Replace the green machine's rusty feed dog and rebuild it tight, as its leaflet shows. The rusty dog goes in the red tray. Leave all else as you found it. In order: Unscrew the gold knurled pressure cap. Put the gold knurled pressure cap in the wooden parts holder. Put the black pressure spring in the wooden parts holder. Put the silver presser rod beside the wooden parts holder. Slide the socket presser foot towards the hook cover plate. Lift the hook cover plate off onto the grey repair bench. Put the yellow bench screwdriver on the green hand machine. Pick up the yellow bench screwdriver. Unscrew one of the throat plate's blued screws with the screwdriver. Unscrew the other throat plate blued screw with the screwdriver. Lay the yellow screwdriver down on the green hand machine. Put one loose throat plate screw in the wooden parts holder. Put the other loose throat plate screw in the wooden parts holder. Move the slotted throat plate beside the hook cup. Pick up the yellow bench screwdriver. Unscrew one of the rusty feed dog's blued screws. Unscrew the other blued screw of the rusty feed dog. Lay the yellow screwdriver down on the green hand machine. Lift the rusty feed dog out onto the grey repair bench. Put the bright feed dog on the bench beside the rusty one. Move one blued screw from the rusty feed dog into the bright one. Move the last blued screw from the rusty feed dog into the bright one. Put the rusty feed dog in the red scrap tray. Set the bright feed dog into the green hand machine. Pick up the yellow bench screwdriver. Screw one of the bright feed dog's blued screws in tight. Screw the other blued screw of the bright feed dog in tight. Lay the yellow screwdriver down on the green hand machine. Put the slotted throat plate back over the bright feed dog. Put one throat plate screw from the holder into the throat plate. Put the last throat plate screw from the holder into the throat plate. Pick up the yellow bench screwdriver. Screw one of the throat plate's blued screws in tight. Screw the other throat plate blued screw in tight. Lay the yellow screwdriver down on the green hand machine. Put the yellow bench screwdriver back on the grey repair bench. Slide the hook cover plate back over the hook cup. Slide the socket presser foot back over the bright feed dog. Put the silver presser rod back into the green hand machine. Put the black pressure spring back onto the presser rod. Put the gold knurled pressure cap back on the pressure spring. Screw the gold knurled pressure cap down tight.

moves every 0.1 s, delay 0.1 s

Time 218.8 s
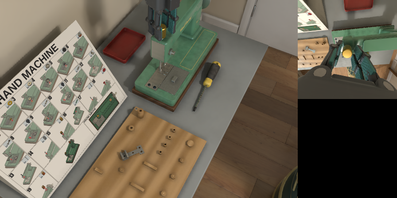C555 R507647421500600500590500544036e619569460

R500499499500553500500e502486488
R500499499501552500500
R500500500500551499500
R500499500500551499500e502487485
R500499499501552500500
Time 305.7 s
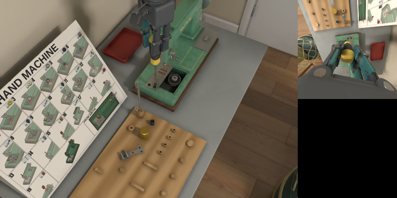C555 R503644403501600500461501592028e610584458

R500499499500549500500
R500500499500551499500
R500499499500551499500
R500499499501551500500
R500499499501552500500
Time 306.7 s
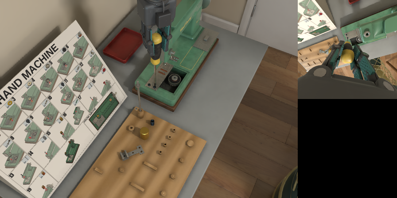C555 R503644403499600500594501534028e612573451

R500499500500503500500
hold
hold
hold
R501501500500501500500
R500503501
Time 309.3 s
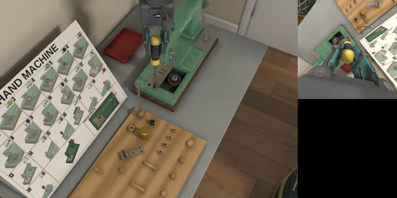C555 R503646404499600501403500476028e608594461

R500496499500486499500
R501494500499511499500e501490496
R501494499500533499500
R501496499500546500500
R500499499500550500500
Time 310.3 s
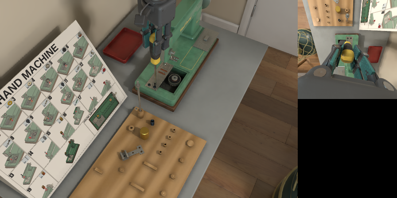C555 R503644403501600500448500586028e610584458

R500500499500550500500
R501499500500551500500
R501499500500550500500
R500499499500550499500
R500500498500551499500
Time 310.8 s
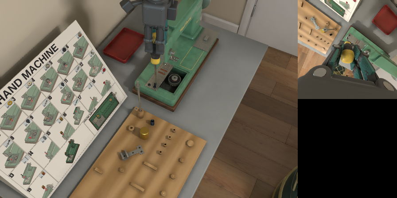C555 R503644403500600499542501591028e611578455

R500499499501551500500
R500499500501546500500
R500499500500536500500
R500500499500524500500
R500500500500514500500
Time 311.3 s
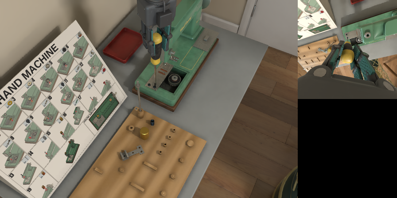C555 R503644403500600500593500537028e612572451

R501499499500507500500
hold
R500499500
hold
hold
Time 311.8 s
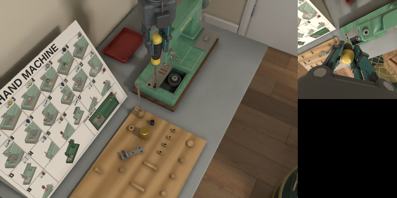C555 R503644403500600500595500531028e612572451

R500501500500502500500
R500502501500504500500
R500502501
R500502500
R500502500500492500500
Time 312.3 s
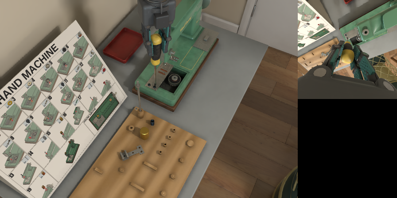C555 R503645403500600500596500528028e612572451

R500502500500482500500
R500502500500469500500
R501501500500455500500
R501500500500449500500
R501500500499448500500
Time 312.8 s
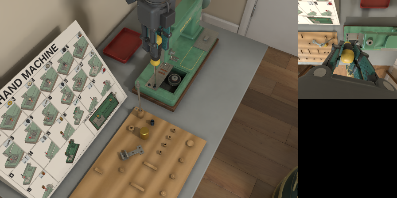C555 R503646403500600500558500581028e611577454

R500500500499448500500
R500500500500448500500
R500500500500448500500e496517508
R500500500499448500500
R500500501499450500500
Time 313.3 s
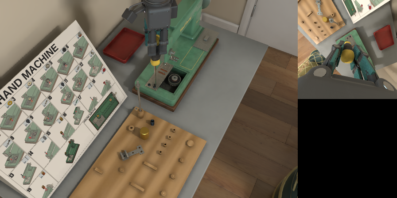C555 R503646403500600501462500593028e609585458

R500500501499451500500
R500500500500450500500
R500500500500449500500
R500500500500450500500
R500500500500450500500
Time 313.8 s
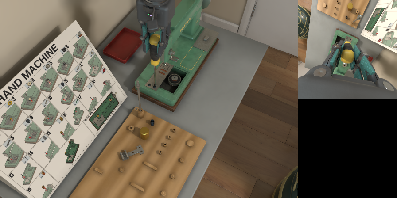C555 R503646404500600500402500521028e608591461

R500500499500451500500
R500500499500454500500
R500497499
R500494500500501499500
R501494499500525499500
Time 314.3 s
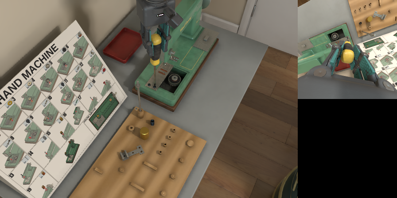C555 R503645404500600500406501466028e608593461

R501497499500542500500
R501498499500549500500
R501498500500550500500
R501499499500550500500
R500500499500551500500
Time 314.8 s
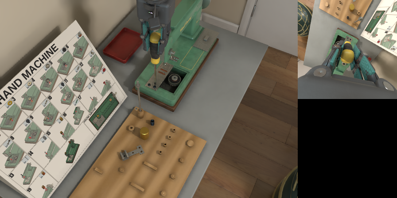C555 R503644403500600500415500553028e609588459

R500499499500550500500
R501499500500549500500
R501499500500550500500
R500499500500551500500
R500499499500550499500
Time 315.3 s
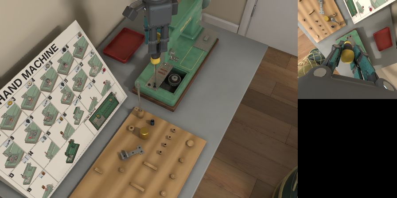C555 R503644403500600500496500600028e610582457

R500500498500550499500
R500500498500550500500
R501499499500550500500
R501499500500548500500
R500499500500540500500
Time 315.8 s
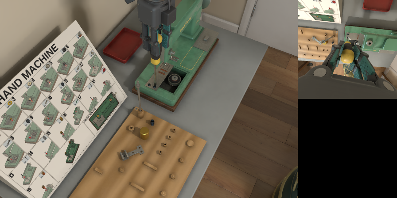C555 R503644403500600499579500561028e612576454

R500500499500530500500
R500499499500519500500
R500499499500510500500
R500499500500504500500
hold
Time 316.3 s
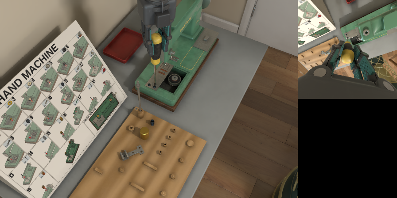C555 R503644403500600499595501531028e612574452

hold
R500501500500502500500
R500503500500503500500
R500503500
R501502500500499500500
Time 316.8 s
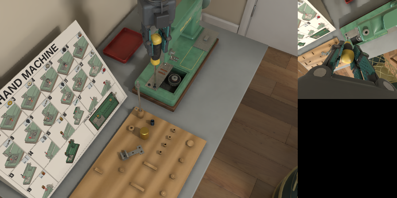C555 R503645403500600499596501529028e612574452

R501502500500491500500
R500502500500480500500
R500501500500466500500
R501500500500453500500
R501500501500448500500
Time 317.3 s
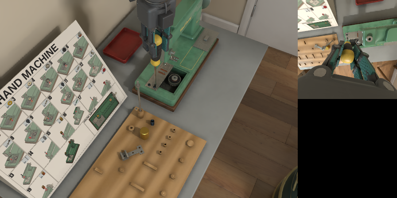C555 R503646403500600500569500572028e611578454

R501500501499448500500
R500500501499449500500e496519510
R500500500500450500500
R500500500500450500500
R501500500499451500500
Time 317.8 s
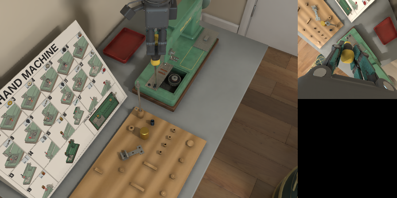C555 R503646403500600501478500598028e609586459

R500500501499451500500
R500500500499450500500
R500500500500450500500
R500500499500450500500
R499500500499451500500
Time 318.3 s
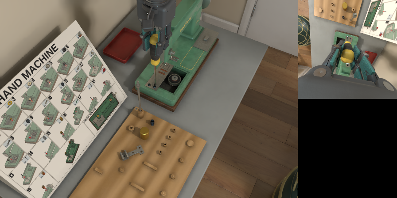C555 R503646404500600501408500538028e608591461

R500500499499450500500
R500500499500450500500
R500499499500456500500
R500497499
R501494499499503499500
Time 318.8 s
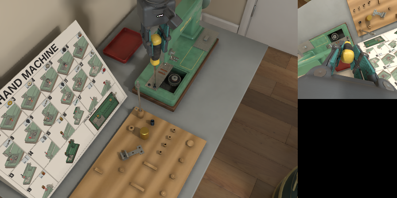C555 R503646404499600501407500463028e608595462

R501493499499527499500e502489496
R501496499500543499500
R501498500501550500500
R500499500500550500500
R501499499500550500500
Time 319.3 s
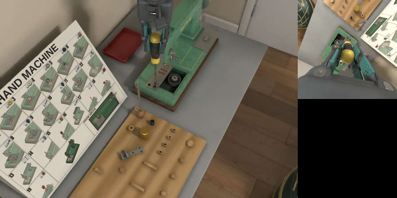C555 R503644403500600500407500538028e609589460

R501500500500550500500
R501499499500550500500
R501499500500550499500
R500499499500550499500
R500499499500550500500
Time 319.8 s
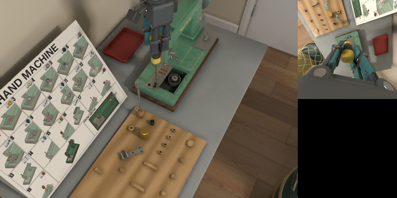C555 R503644403501600500479500598028e610583457

R500500499500550500500
R500499499500550500500
R500499499500551500500
R501500499500552499500
R500499499500547499500
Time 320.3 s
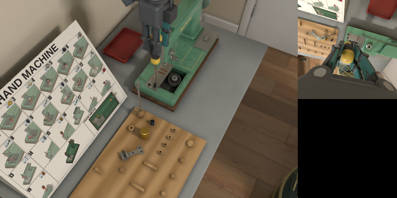C555 R503644403500600499570500572028e612577454

R500499499500539500500
R500499499501528500500
R500499500501518500500
R500500499500509500500
hold
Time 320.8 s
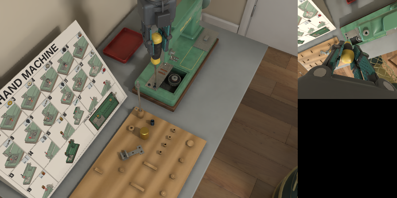C555 R503644403500600500595500532028e612573451

hold
R500499500500500500500
hold
R500500500500502500500
R500502501500505500500
R500503501500505500500
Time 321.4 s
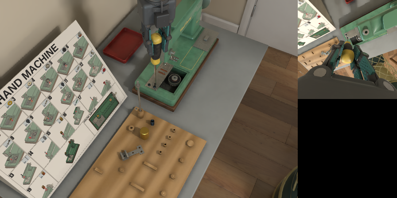C555 R503644403500600500596500528028e612573451

R501502500
R501502499500495500500
R500502499500485500500
R500502500500473500500
R500502501500459500500
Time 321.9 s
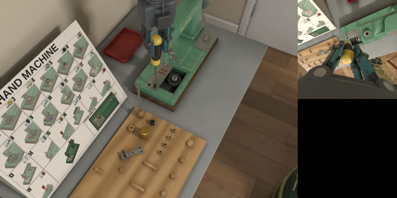C555 R503645403500600500588500547028e612575453

R501502501499451500500
R500502501499448500500
R500502501499447500500
R500502500499448500500
R500502500499448501500
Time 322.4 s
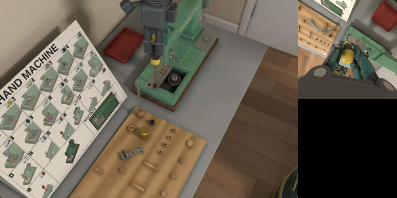C555 R503645404501600500511500599028e610582457

R500502500499447501500
R500502500499448500500
R499502500499448500500
R499501500499448500500e496518507
R500501501499449500500
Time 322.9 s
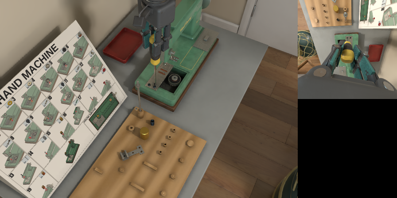C555 R503645404500600501422499563028e609589460

R500501501499450500500
R499501500499450500500
R499501499500450500500
R499501499500450500500
R500501499500451500500
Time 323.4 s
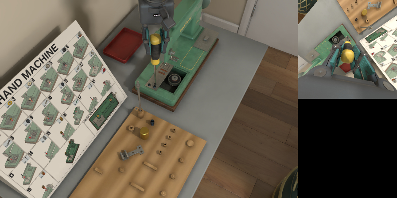C555 R503645404500600501402500481028e608593461

R500500499499462500500
R500497499499485500500
R500495500500501500500
R500495501500503500500
hold
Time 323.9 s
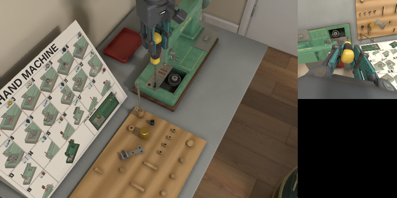C555 R503644404500600500417500445028e607595461

hold
R500499500
hold
hold
R500500500500522500500e502490497
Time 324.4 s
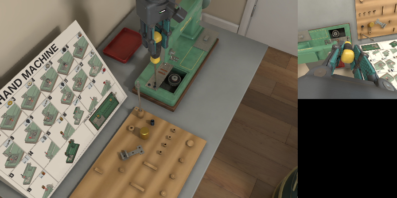C555 R503644404500600500416500445028e607595461

R500500499500543500500
R501499499500549500500
R501499499500550499500
R501500500500550499500
R501500499500550500500
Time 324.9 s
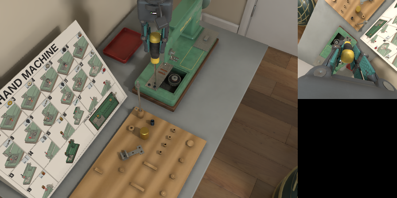C555 R503644404501600500405501532028e609589459

R501499499500550500500
R501499499500550500500
R500500500500550499500
R500500500500550499500
R501499499500549500500
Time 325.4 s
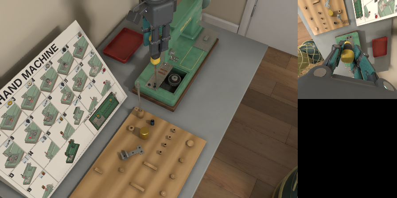C555 R503644404501600500464501593028e610585458

R501500499500549500500
R500500499500551500500
R500500498500552500500
R501500498500552499500
R500499499500552499500
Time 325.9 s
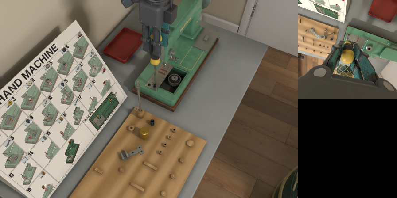C555 R503644403500600499565501576028e611577454

R500499500500552500500
R500499500501552500500
R500499499500545499500
R500500498500534500500
R500500500500523500500
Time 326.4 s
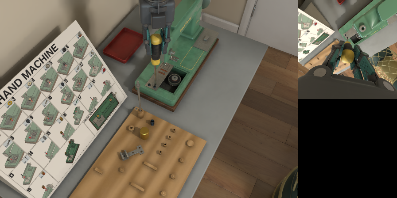C555 R503645403500600500600500498028e613570449

R500499501500513500500
R500500500500506500500
R500502499500501500500
R500502499500492500500
R500502500500481500500
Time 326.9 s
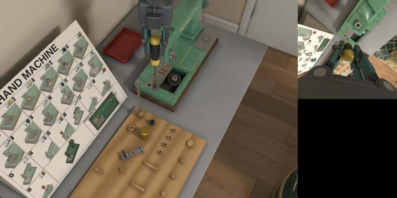C555 R503645403500600500600500491028e613570449

R501502500500471500500
R501502500500464500500
R501502500500461500500
R500502500500462500500
R500499500500478500500
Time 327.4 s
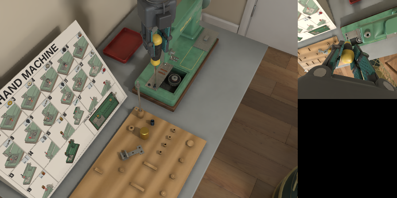C555 R503645403500600500585500553028e612575453

R500496500499497500500
R501495499499503500500
R501496499500502500500
hold
hold
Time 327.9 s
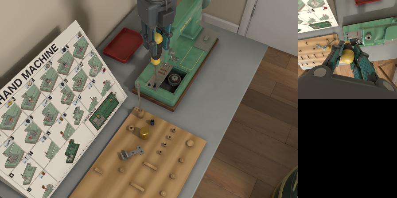C555 R503644403500600499584501555028e612575453

hold
hold
R498500501500518500500
R496500502500536499500
R495500502500542499500
R494501502501542500500
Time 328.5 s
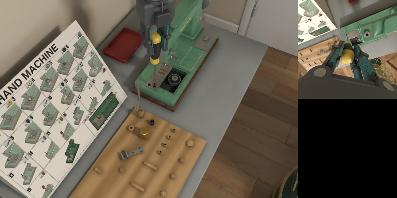C555 R502644403500600499598500522028e612573450

R494501503501542500500
R495500503500542500500
R495500503500537500500
R496500503500532500500
R497500501500522500500
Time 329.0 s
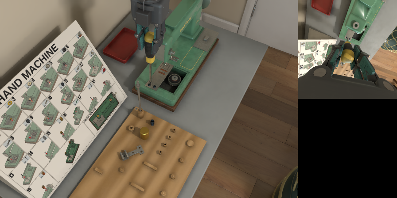C555 R499645405500600500586500449028e611569444

R499499500500512500500
R500499500501505500500
hold
hold
hold
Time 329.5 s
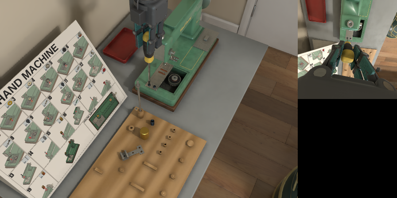C555 R498645405500600500576500435028e611569443

R500501501499506500500
R500502501499512500500
R500503501500508500500
R500502500
R500502499500498500500
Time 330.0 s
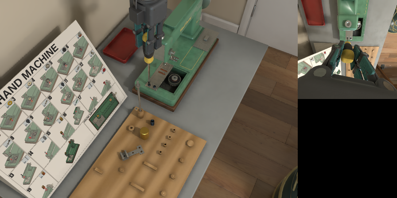C555 R498646406500600500568500427028e611569442

R501502500500495500500
R501502500500492500500
R500503500500491500500
R500503500500490500500
R500503500500486500500
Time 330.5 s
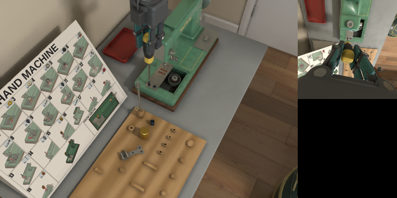C555 R498646406500600500576500435028e611570444

R500501500500472500500
R501501499500457500500
R501501499500449500500
R501501500499448500500
R500500500499447500500
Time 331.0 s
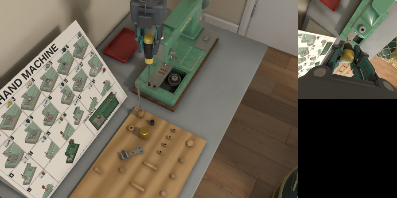C555 R499646406500600501600500500028e610575448

R500500500499447500500
R501500500499447500500
R501500500499448500500
R501500500499448500500
R500500500499449500500
